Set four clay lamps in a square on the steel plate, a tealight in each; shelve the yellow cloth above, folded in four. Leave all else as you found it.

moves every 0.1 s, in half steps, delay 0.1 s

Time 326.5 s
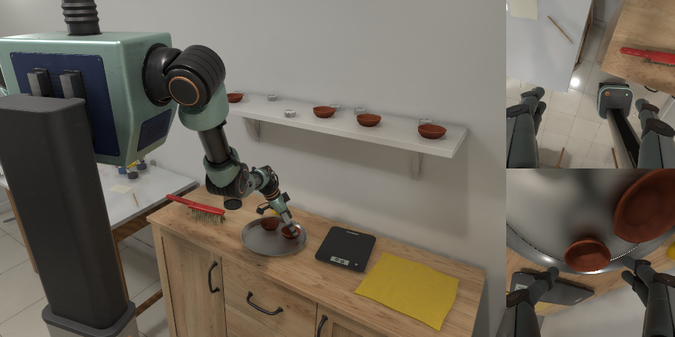C526 R530696537544589509482499598092t500445645i512554647m488554647e480612464 L371643577500600500593500464126t500575645i512426647m488426647e344610507

R521408492498490506500
R524396482498484506500
R520394475498480506500
R515396471499476504500
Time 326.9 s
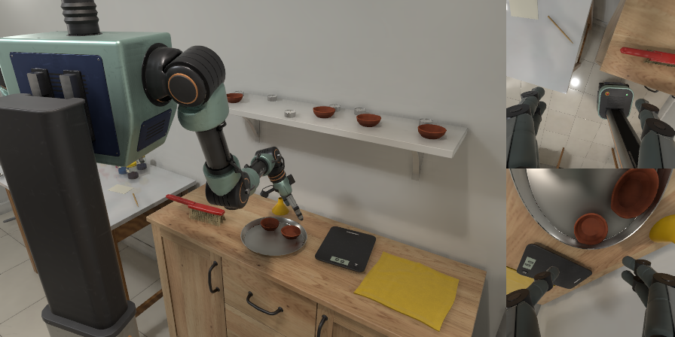C526 R533677535541591512474499596092t500445645i512554647m488554647e481615456 L371644577500600500593500464126t500575645i512426647m488426647e344610507

R512394472498476501500
R508394471498474499500
R508394471500474500500
R509396469499474502500
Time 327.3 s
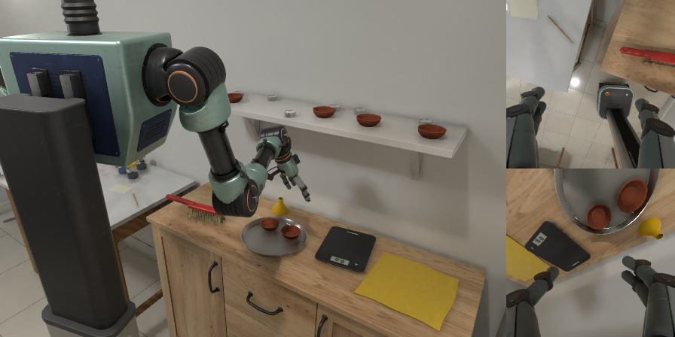C526 R536655530537591518457499590092t500445645i512554647m488554647e486616447 L371643577500600500593500464126t500575645i512426647m488426647e344610507

R509396469500474500500
R507392469500474500500
R505392470500474500500
R502390471500474500500
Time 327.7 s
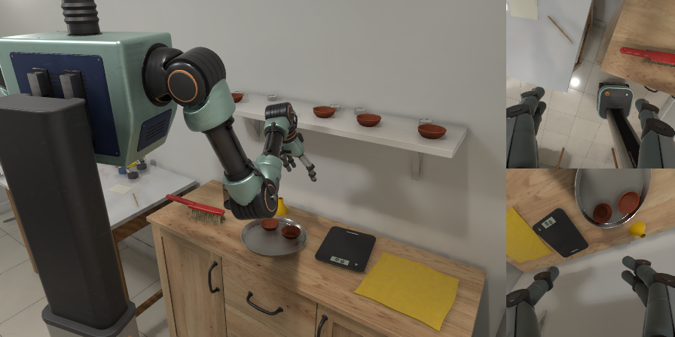C526 R537634524533591525441499580092t500445645i512554647m488554647e498614440 L371643577500600500593500464126t500575645i512426647m488426647e344610507

R500394471501474498500
R500394473501474498500
R501396475500476500500
R502392480502476501500
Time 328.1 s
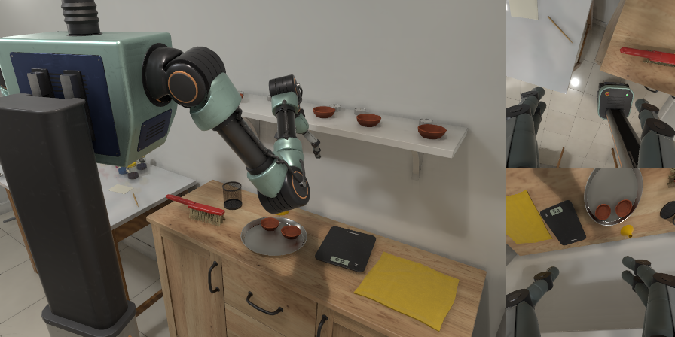C526 R537612518529590532427500568092t500445645i512554647m488554647e515606435 L372643577500600500593500464126t500575645i512426647m488426647e344610507

R503388484502474499500
R507388492502472499500
R510390501502470499500
R521410521502468499500
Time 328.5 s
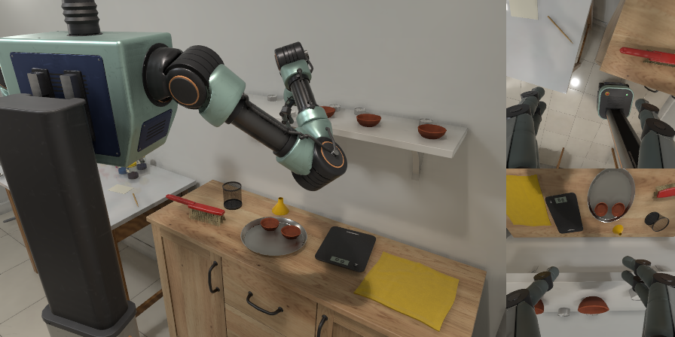C526 R538590516523590538415500553092t500445645i512554647m488554647e534588433 L372643577500600500593500464126t500575645i512426647m488426647e344610507

R532430541504466499500
R542460556504466501500
R546482564502466501500
R546498564501468498500
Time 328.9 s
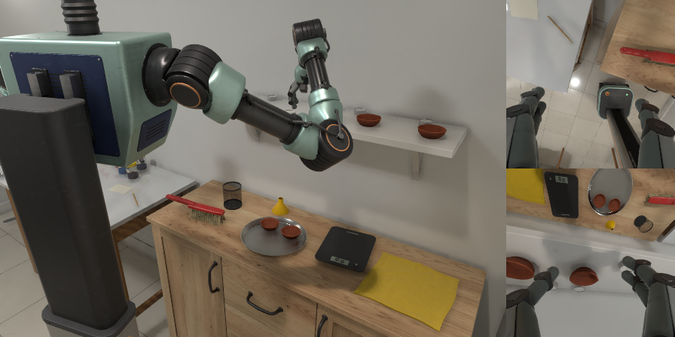C526 R545578525513589544405499531092t500445645i512554647m488554647e538581441 L372643577500600500593501464126t500575645i512426647m488426647e344610507

R541506560501472498500
R535510552501478498500
R530512546498480499500
R524510540498484499500
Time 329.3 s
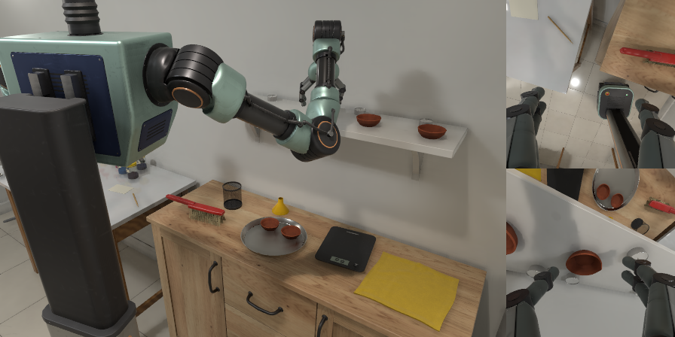C526 R553580538505589545401499512092t500445645i512554647m488554647e534582454 L372643577500600500593501464126t500575645i512426647m488426647e344610507

R519510535498486499500
R513506527501492498500
R509504517501494498500
R504500507
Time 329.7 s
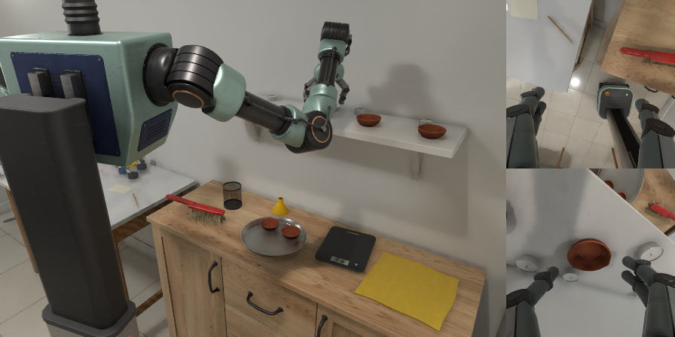C526 R557582545500590544400499503092t500445645i512554647m488554647e531580463 L372643577500600500593501464126t500575645i512426647m488426647e344610507

hold
hold
hold
hold
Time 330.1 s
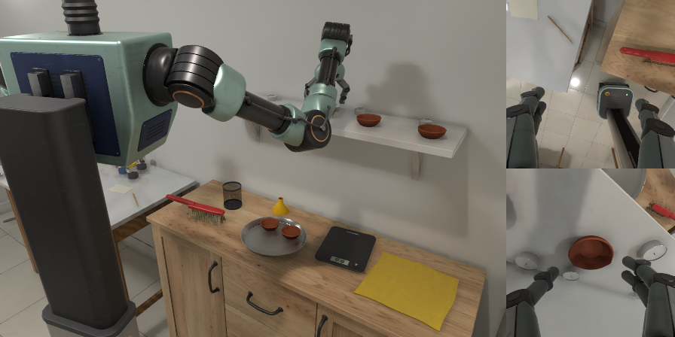C526 R557582546500590544400499502092t500445645i512554647m488554647e531580464 L372643577500600500593500464126t500575645i512426647m488426647e344610507

hold
hold
R497498495
hold
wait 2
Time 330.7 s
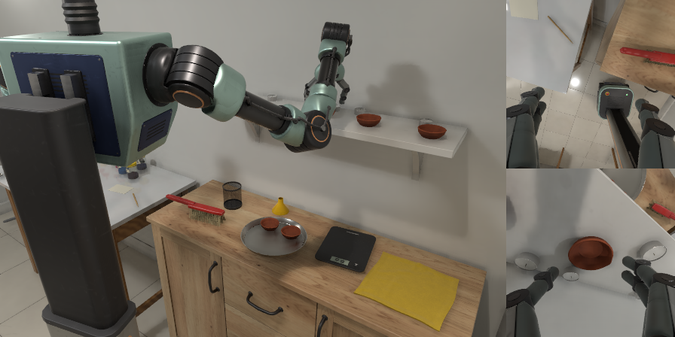C526 R557582545500590544400499502092t500445645i512554647m488554647e531580464 L372643577500600500593500464126t500575645i512426647m488426647e344610507

R497510497500494500500
R497520497500488500500
R495528496500486500500
R495526496500486500500
R495524496500486500500
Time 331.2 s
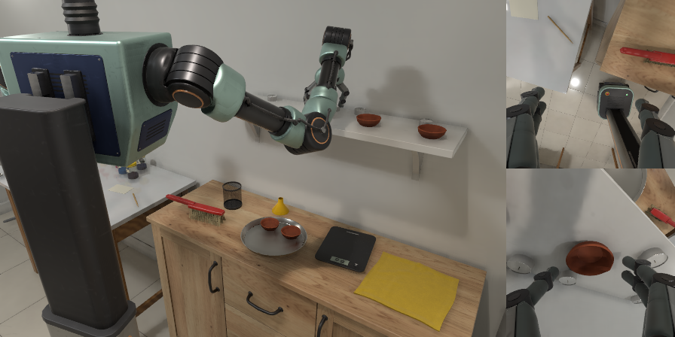C526 R557586545498590544400499496092t500445645i512554647m488554647e531581462 L372643577500600500593500464126t500575645i512426647m488426647e344610507

R497518497500490500500
R497508497500494500500
R497502497
hold
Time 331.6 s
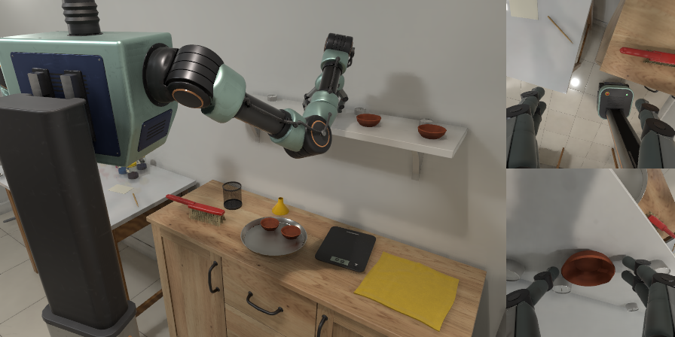C526 R556590545494590544401499489092t500445645i512554647m488554647e530583461 L372643577500600500593500464126t500575645i512426647m488426647e344610507

hold
Rt500507500i500496500m500495500
hold
Ri500495500
Rt500502500i500495500m500495500
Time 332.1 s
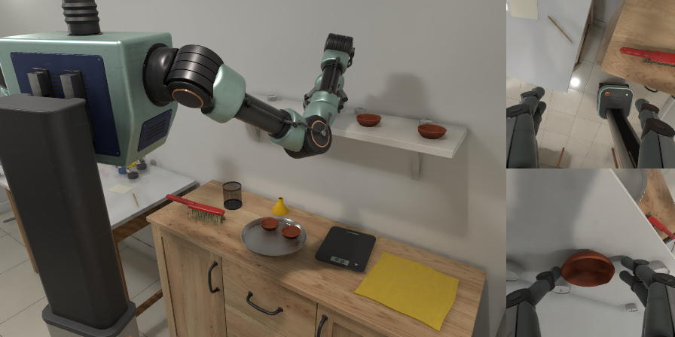C526 R556590545494590544401499488082t500451645i512550647m488550647e530583461 L372643577500600500593500464126t500575645i512426647m488426647e344610507

Ri500495500m500495500
Rt500501500i500495500m500495500
Rt500502500i500495500m500495500
Rt500503500i500495500m500495500
Rt500504500i500495500m500495500
Ri500495500m500495500
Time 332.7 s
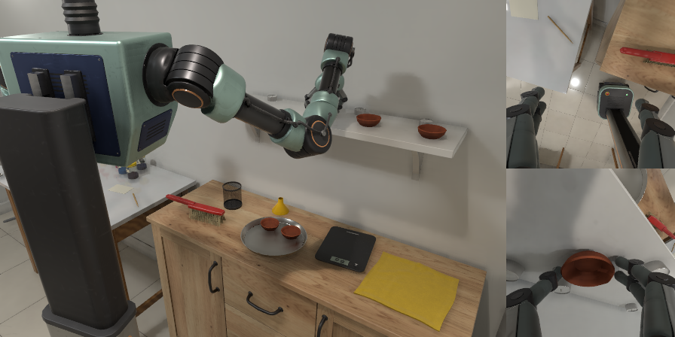C526 R556590545494590544401499488072t500453645i512543647m488542647e530583461 L372643577500600500593500464126t500575645i512426647m488426647e344610507

Rt500504500i500495500m500495500
Rt500505500i500495500m500495500
Rt500499500i500495500m500500499
Rt500499500i500495500
Ri500495500
Ri500495500
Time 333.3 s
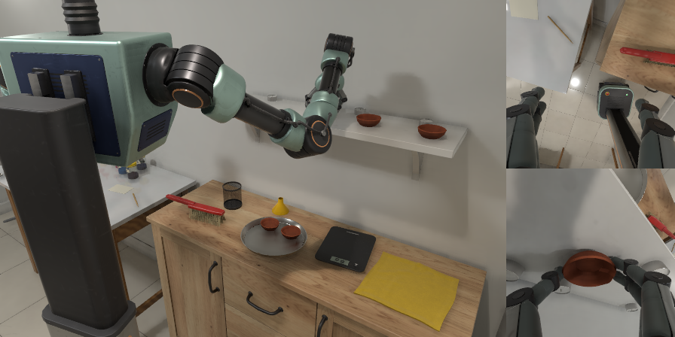C526 R556590545494590544401499488066t500455645i512535647m488540646e530583461 L372643577500600500593500464126t500575645i512426647m488426647e344610507

Rt500503500i500499500m500499501
Rt500507500i500497499m500496500
Rt500511499i500494499m500493500
R499496498t500511499i500492498m500492499
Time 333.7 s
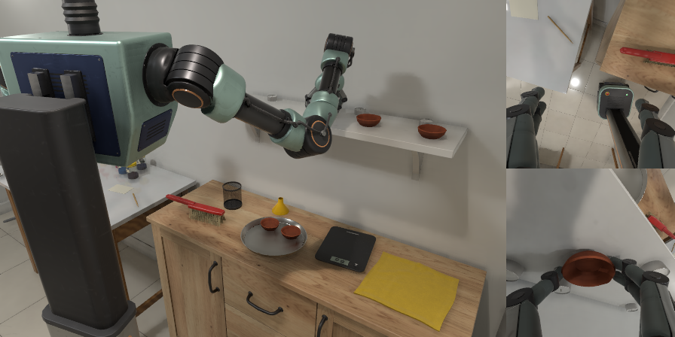C526 R556590545494590544401499488064t500455645i512534647m488539646e530583461 L372643577500600500593500464126t500575645i512426647m488426647e344610507

R497492497t500511499i500490498m500491499
R497486497501500498500
R497482497m500491499
R497478497
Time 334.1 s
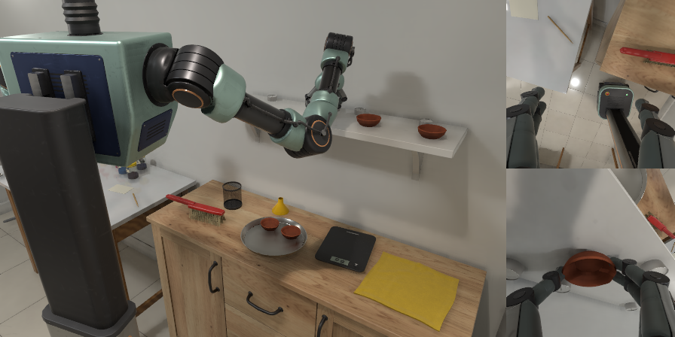C526 R556589545494590544401499488062t500457645i512534646m488538646e531583461 L372643577500600500593501464126t500575645i512426647m488426647e344610507

R495476494
R495476494
R497478495
R497482495
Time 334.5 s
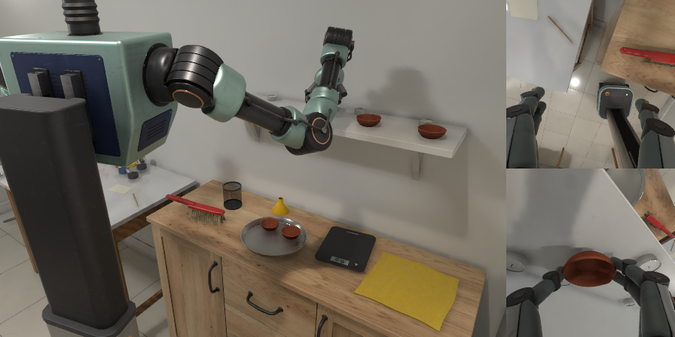C526 R556585545495590544401500488062t500457645i512534646m488538646e531581462 L372643577500600500593500464126t500575645i512426647m488426647e344610507

hold
hold
hold
R491494489502500501500
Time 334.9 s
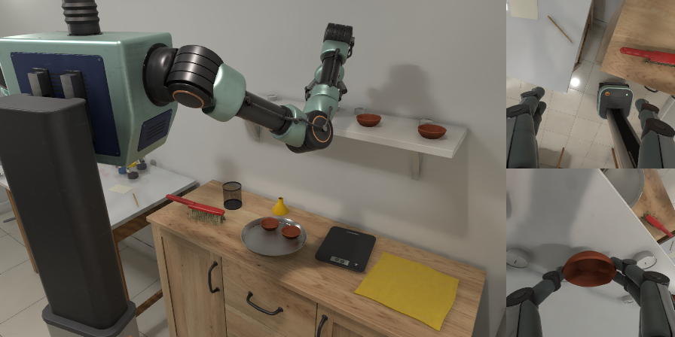C526 R555583544495590544401500488062t500457645i512534646m488538646e531580463 L372643577500600500593500464126t500575645i512426647m488426647e344610507

R479490479
R468484468504498501500
R457482460504496501500
R448480451502496501500
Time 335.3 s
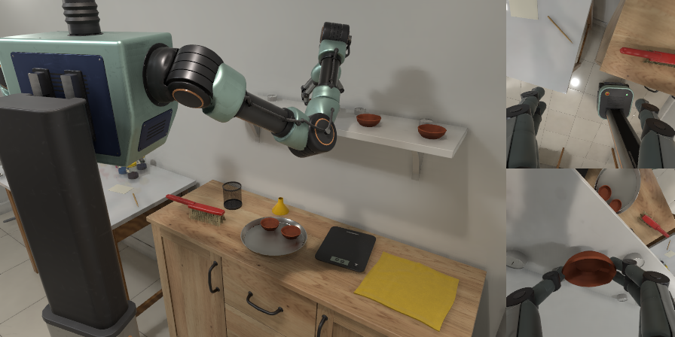C526 R551581540494589545401500488062t500457645i512534646m488538646e533581459 L372643577500600500593500464126t500575645i512426647m488426647e344610507

R439478447499496502500
R430478442499496502500
R422484440498494501500
R421502441496494501500
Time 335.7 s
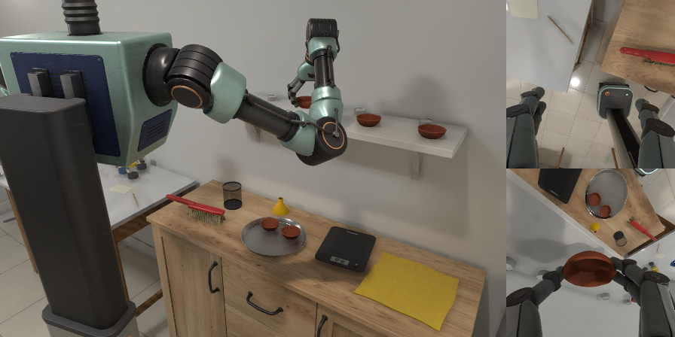C526 R538577530493589546401500485061t500457645i512533646m488538646e537581448 L372643577500600500593500464126t500575645i512426647m488426647e344610507

R425520449494496500500
R437550461494498500500
R450572473494496500500
R467586486
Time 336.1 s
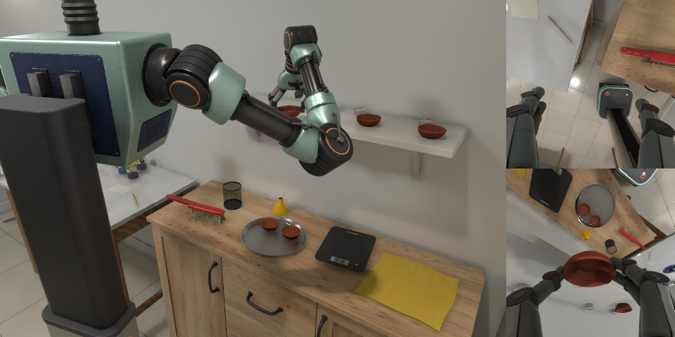C526 R524584521492590542401500483061t500457645i512533646m488538646e538582438 L371643577500600500593500464126t500575645i512426647m488426647e344610507

R477592493496498501500
R486594498
R490596497
R492596498
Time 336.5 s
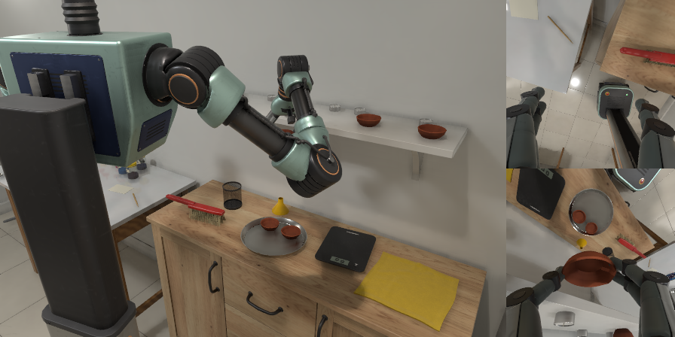C526 R520603520491591540402499482061t500457645i512533646m488538646e531592431 L372643577500600500593500464126t500575645i512426647m488426647e344610507

R493598496
R495598496
R494598498502500499500
R494598498
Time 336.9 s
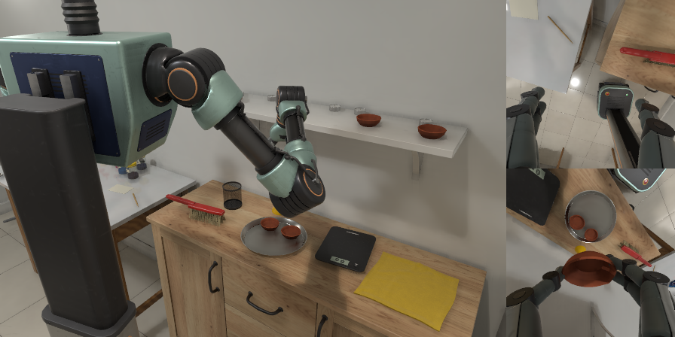C526 R519624520491591540402499481061t500457645i512533646m488538646e521600425 L372643577500600500593500464126t500575645i512426647m488426647e344610507

R495596496
R495596494502502501500
R498594493
R498596493502502499500
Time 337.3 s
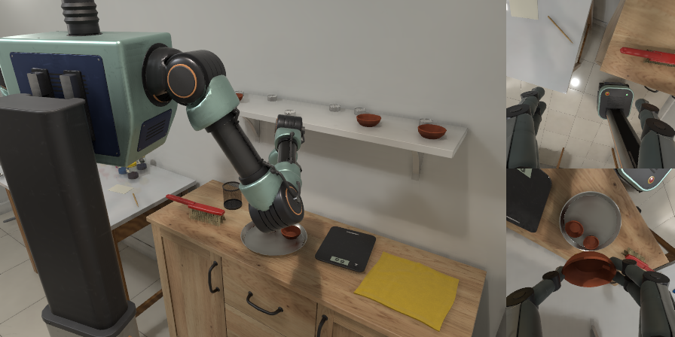C526 R518644519491591541402499482061t500457645i512533646m488538646e510608420 L371643577500600500593500464126t500575645i512426647m488426647e344610507

R496598493502502499500
R492594493
R492594491502502501500
R496586493502504501500
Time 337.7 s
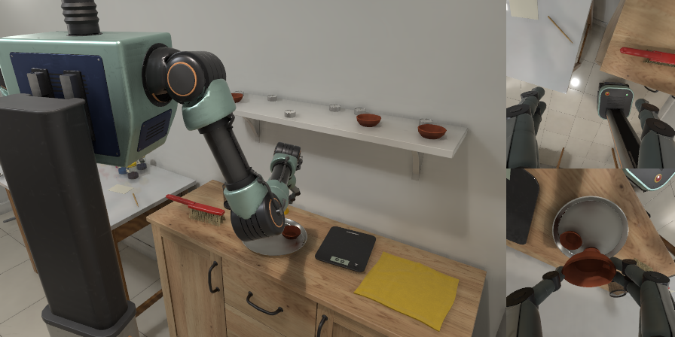C526 R517664518492590542401499483061t500457645i512533646m488538646e500612418 L372643577500600500593500464126t500575645i512426647m488426647e344610507

R498580491
R496570493502502499500
R496566493502502499500
R495556494
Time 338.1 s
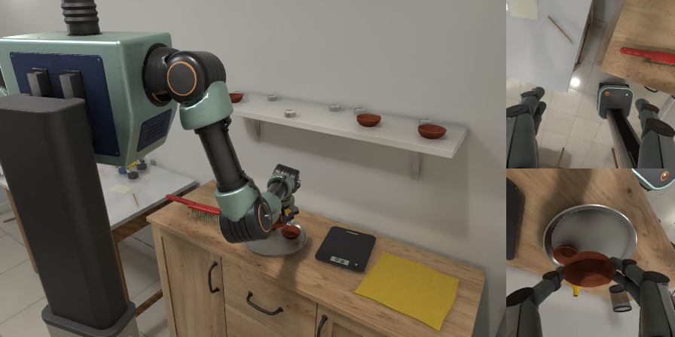C526 R517681517492590543401499485061t500457645i512533646m488538646e493615419 L372643577500600500593500464126t500575645i512426647m488426647e344610507

R499546496502502501500
R501538498
R501532498
R499526498
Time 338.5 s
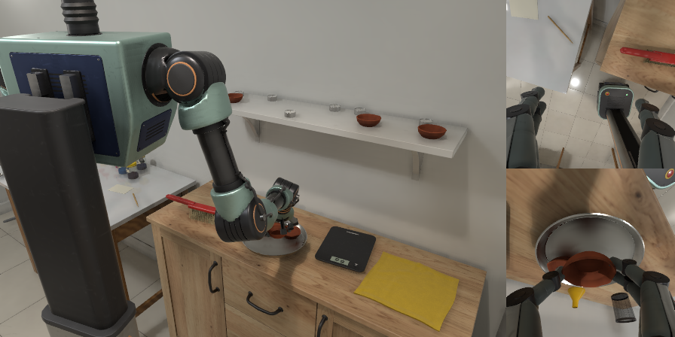C526 R517691517493589544401499486061t500457645i512533646m488538646e491616421 L371643577500600500593500464126t500575645i512426647m488426647e344610507

R499518496
R499508498
hold
hold
